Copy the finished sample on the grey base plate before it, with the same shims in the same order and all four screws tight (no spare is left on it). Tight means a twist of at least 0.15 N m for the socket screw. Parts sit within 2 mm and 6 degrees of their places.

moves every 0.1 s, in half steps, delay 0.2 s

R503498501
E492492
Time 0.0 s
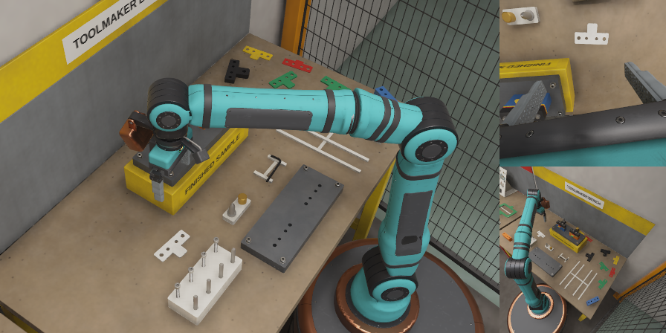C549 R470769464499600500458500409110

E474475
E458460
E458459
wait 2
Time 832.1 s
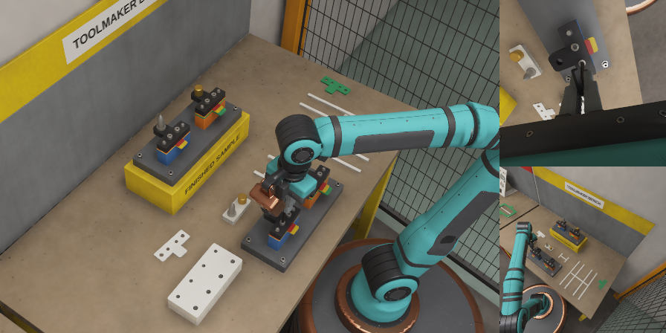C549 R536787460500600498579499439006

R500496500506458498500
R500496498506488499500
hold
R502498500502500500500
hold
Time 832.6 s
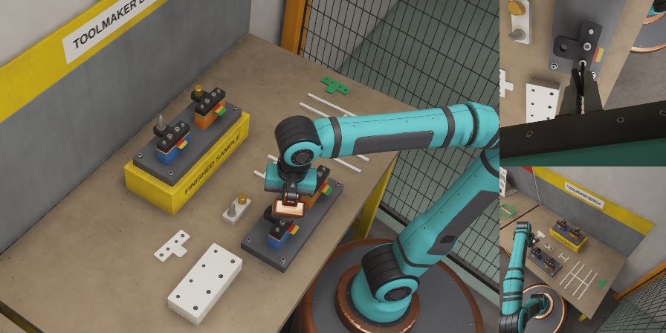C549 R535786460501600501599500490006

hold
hold
R502500500
R502502500
R502504500
hold
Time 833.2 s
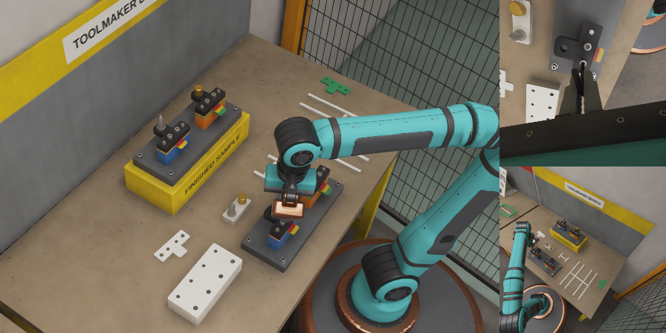C549 R535786460501600502599500490006

R504502498
hold
R504502498
R502502500
R502498500
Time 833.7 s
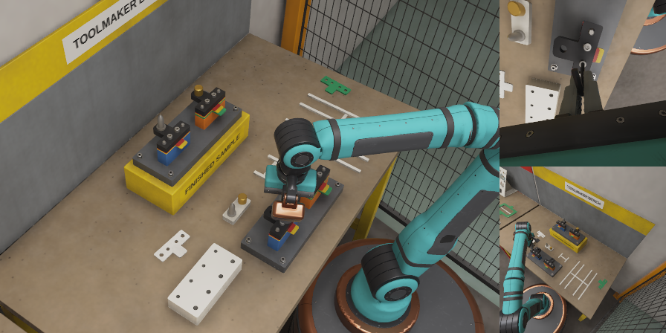C549 R536787460501600502599500490006

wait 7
R502500500
hold
R502502500
R502502500500498500500
hold
R500500498
hold
hold
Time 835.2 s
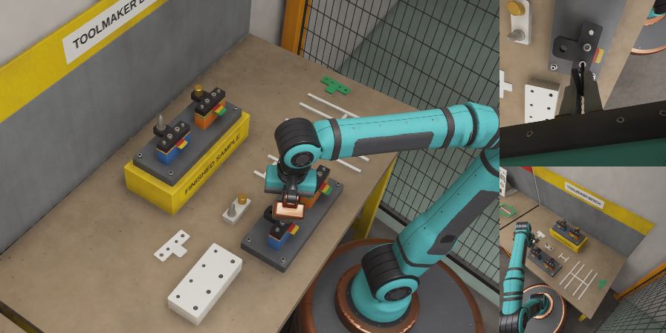C549 R536787460501600502600500491006

hold
R502500500
R502500498
R502500498
R502500498
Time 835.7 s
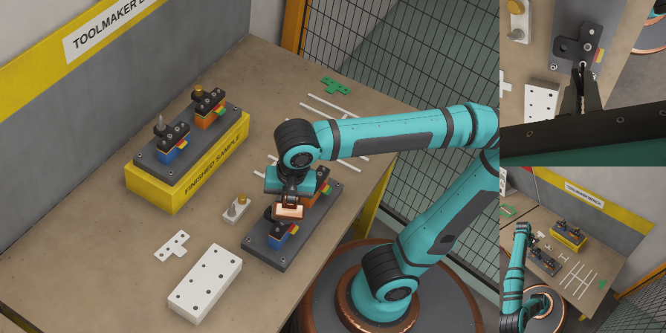C549 R535788460501600502600499491006

R502502498
hold
R502502498
hold
R502502500
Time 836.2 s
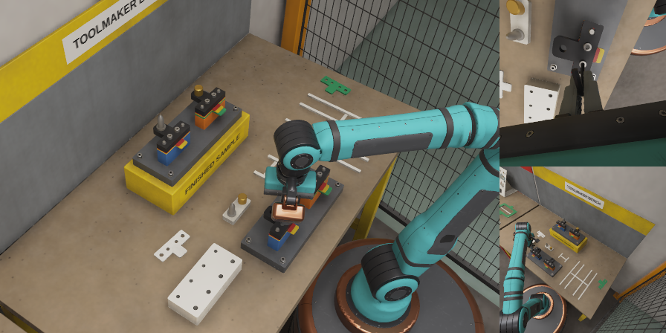C549 R535788460501600502600499491006

hold
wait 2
R502502498
R502502500498500500500
hold
hold
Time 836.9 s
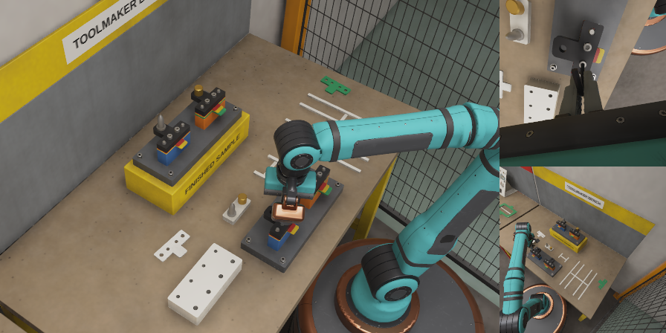C549 R536789460501600502600500491006

R502502500498500500500
hold
R502502502496500500500
hold
R502502500
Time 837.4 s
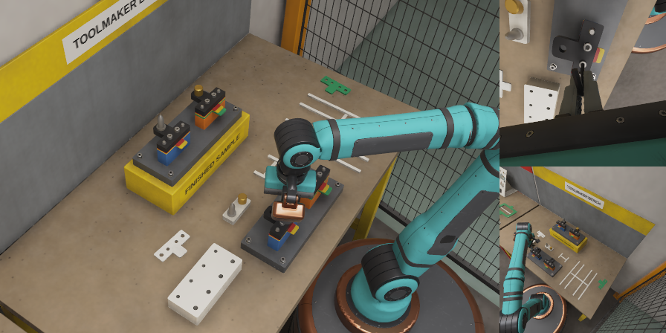C549 R536789460500600500600500491006

hold
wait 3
R502502500500512500500
R502502500500540500500
R502500500500564500500
R504500499500576500500
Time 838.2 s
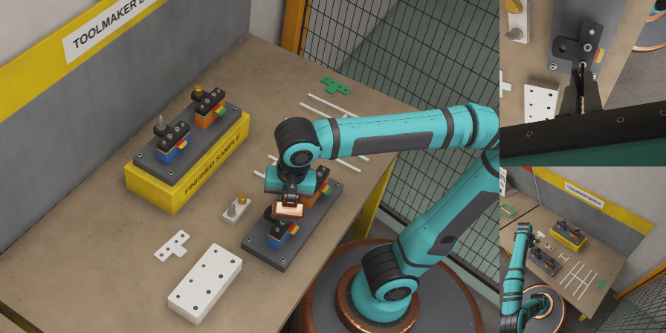C549 R536789460500600499599500489006

R504500499500580500500
R504502498500580500500
R503500498500582500500
R503500498502582499500
R503500497501582499500
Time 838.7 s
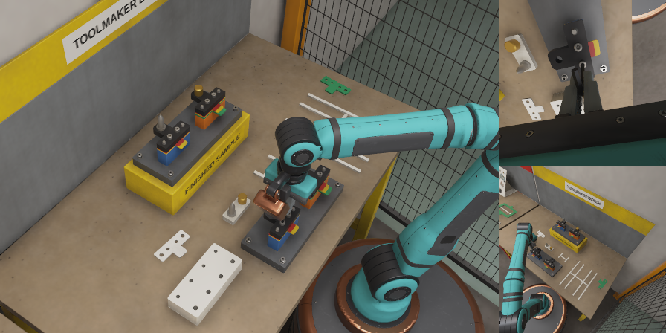C549 R536789460499600499579500439006

R503500500498580499500
R503500499498580499500
R503500499500580500500
R502500499501580498500
R504500499500580500500
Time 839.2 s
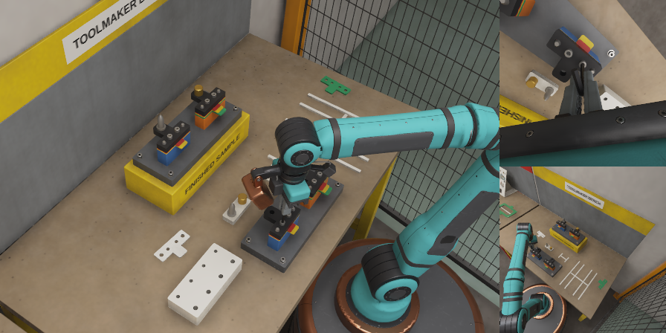C549 R536789460499600499528499404006

R504500498500580500500
R504500498500580500500
R502500498500568498500
R502500499499542498500
hold
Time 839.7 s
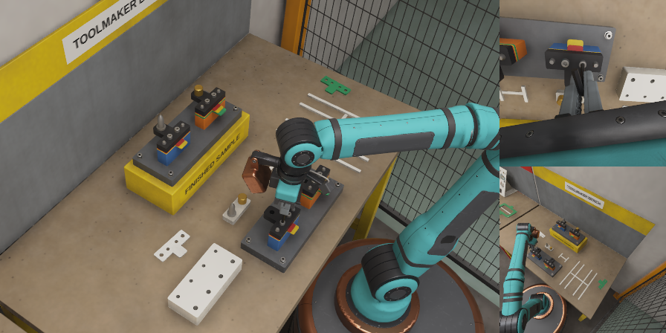C549 R536789460498600500467499406006

hold
hold
R503500498500500500500
R503500498500510500500
R503500498500520500500
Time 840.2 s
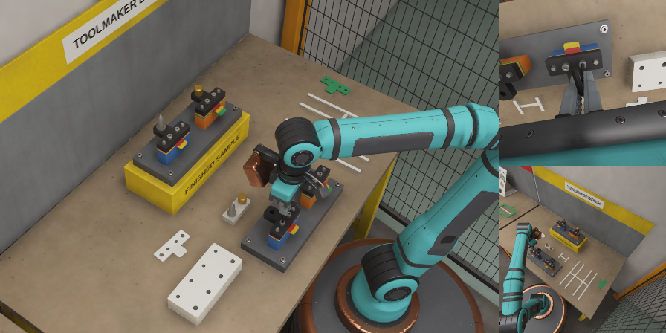C549 R536789460499600500450499413006

R502500499499528498500
R502500499499530498500
R502500499499532498500
R503500498500532500500
R503500497500532500500
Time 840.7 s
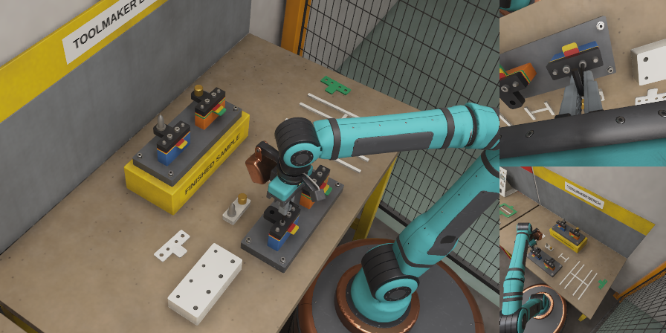C549 R536789460499600500436499423006

R503500497500532500500
R501500499499532499500
R501500498498532499500
R502500497500532500500
R503500499500532500500
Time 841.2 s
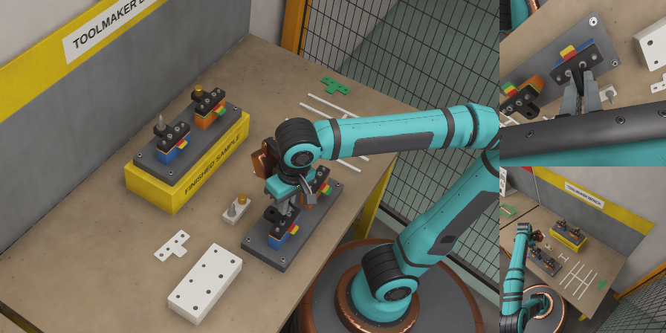C549 R536789460499600500419499442006

R503500499500532500500
R503500499498532499500
R503500499500532500500
R503500499500532500500
R503500499500532500500
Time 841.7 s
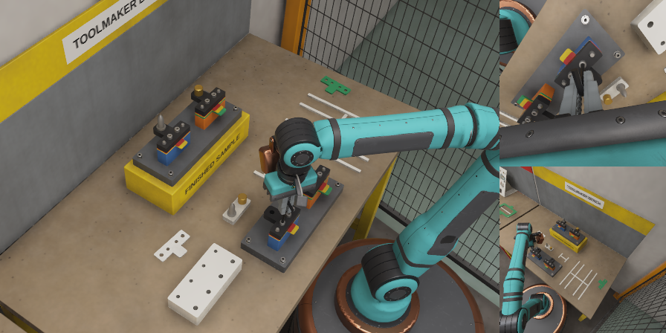C549 R536789460499600500407499464006

R502500499500532500500
R502500499500532500500
R502500498500532500500
R502500498500532498500
R502500498498532498500
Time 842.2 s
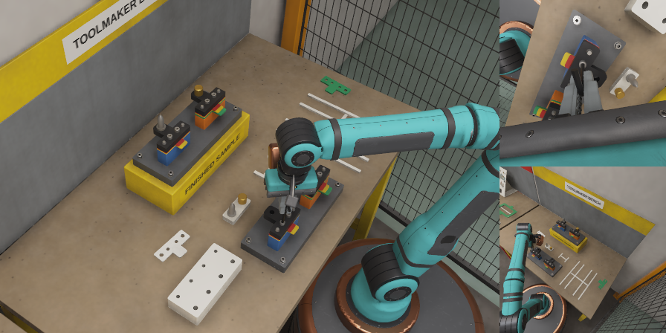C549 R536789460499600501401499488006

R502500500498532498500
R502500498500532500500
R502500498500532500500
R502500498500532500500
R504500497500526500500
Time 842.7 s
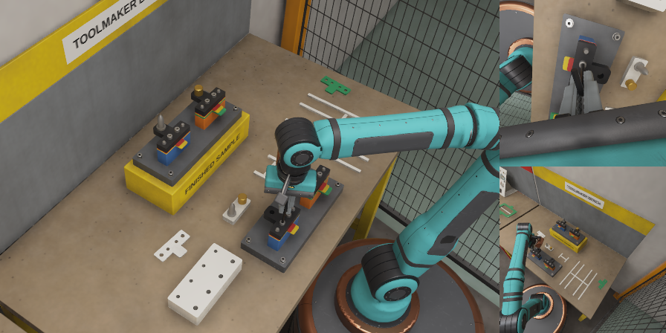C549 R536789460499600501401499513006

R502498500500492500500
hold
hold
hold
hold
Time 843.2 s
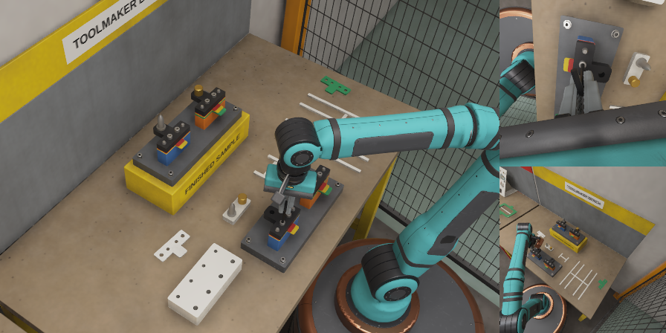C549 R536789460499600500401499517006

R502498500500506500500
R502498500500512500500
R502496500500514500500
R502496500500516500500
R502496500500516500500
R502496500500516500500
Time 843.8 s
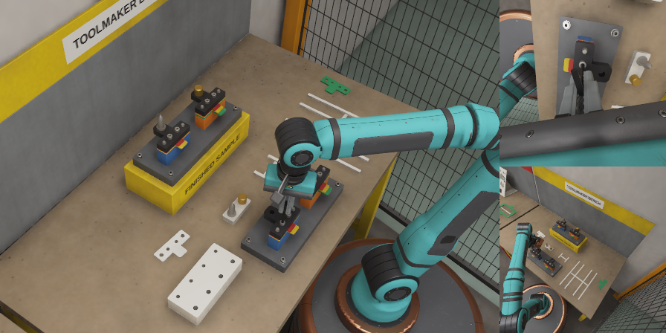C549 R536789460499600500402499521006

R502496501500514500500
R502496501500512500500
hold
R502496499502506499500
R504496499502506499500
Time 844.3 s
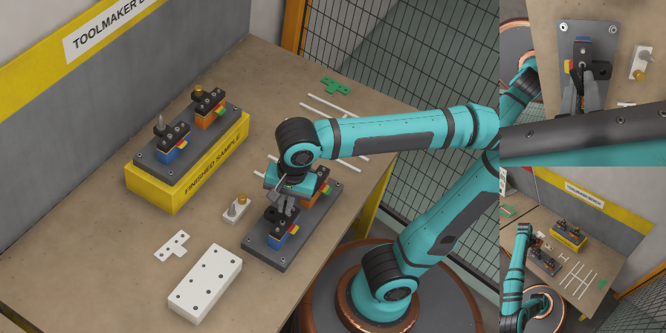C549 R536789460499600500405499531006

R504496499502508499500
R504496501500508500500
hold
R502496499499506498500
R503498501499508498500
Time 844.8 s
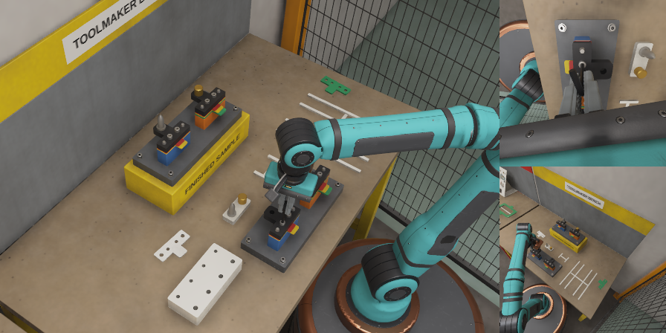C549 R536789460499600501406499535006

hold
R502498499500500500500
hold
hold
hold
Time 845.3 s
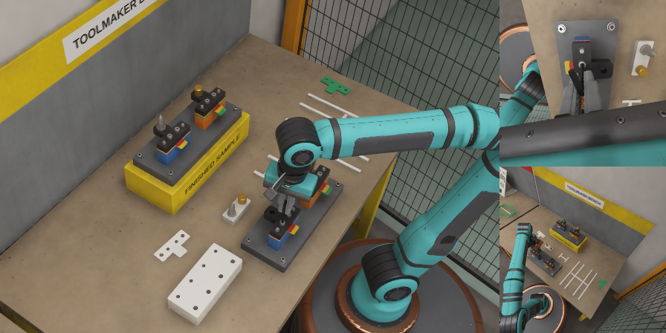C549 R536789461499600500407499538006

hold
R502498499500504500500
R502498499500508500500
R502498499500512500500
R502498499499512498500
R503498501499510498500
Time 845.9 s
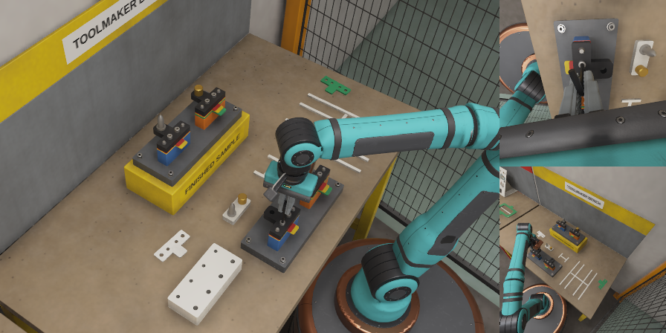C549 R536789460499600501408499539006

hold
hold
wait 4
R502498499502498499500
R501498497502490499500
R502498499499482498500
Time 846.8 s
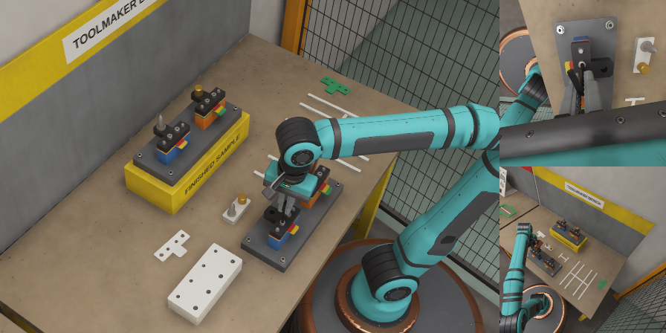C549 R536789461499600500410499543007

R502498499499478498500
R502498499500480500500
hold
R501496497
R501494497
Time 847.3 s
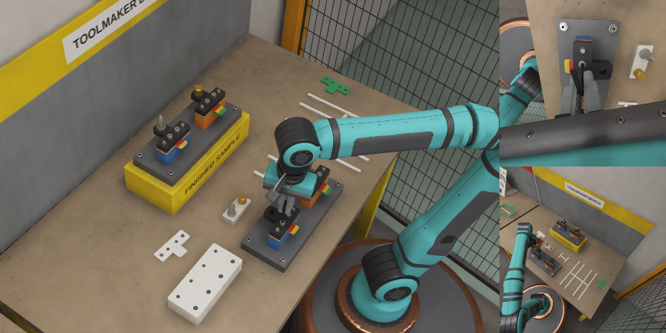C549 R536789461500600501405499531006

R499492498
R500490500
R500488500
R502488499
R502486499
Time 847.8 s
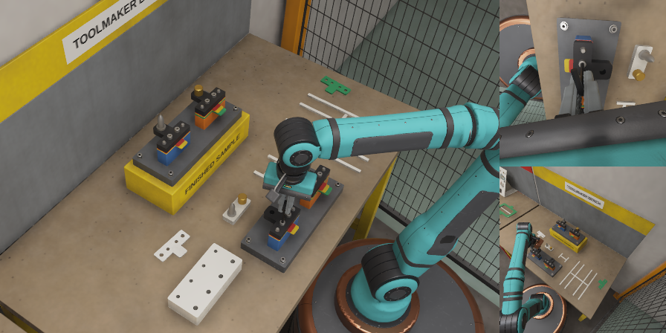C549 R535788461500600501404500530006

R502486499
R502488499
hold
hold
hold
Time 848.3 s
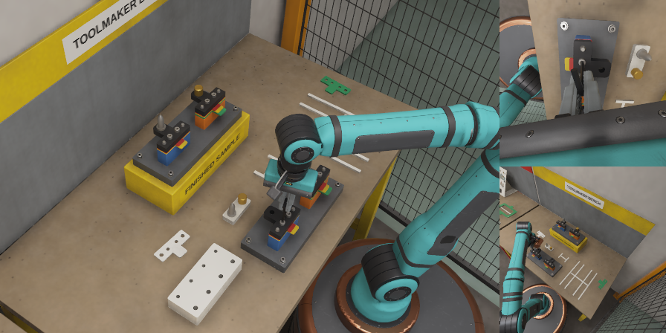C549 R536786461499600501405499530006

R507500508498496501500
R513502515498492501500
R522502525496488501500
R525500528496486501500
R523498525498488501500
R516498517500492500500
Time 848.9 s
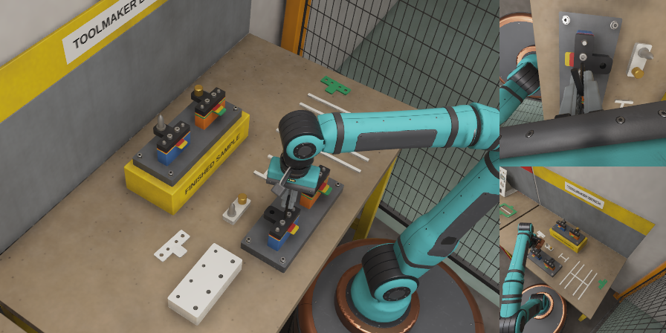C549 R538787464499600499403499525006

R510498510500496500500
hold
hold
hold
R500500498
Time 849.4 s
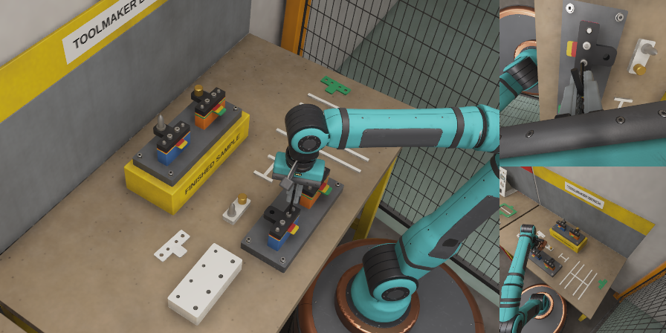C549 R540786467499600498402499520006

R500502498
R498502498
R498502498
R500502500
R502502500
R502502500
R502502500
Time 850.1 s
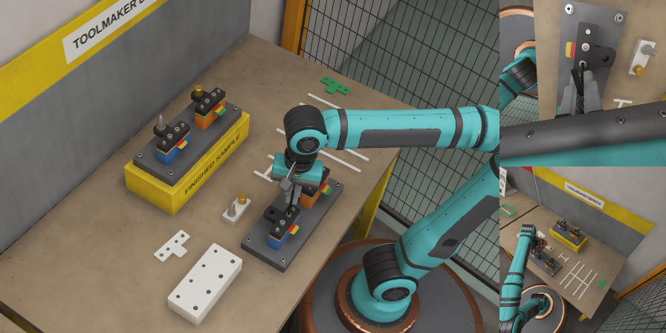C549 R540787467499600498402500520006

hold
R502498500
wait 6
R500500500
hold
R500502500
hold
hold
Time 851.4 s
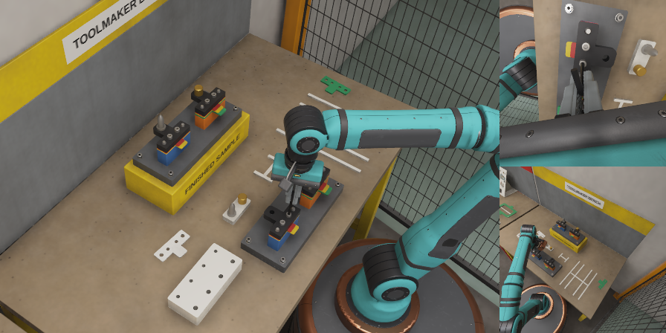C549 R540787467499600498402500520006

hold
R500500500
hold
hold
R502502500
hold
R502500502
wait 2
R502500500
hold
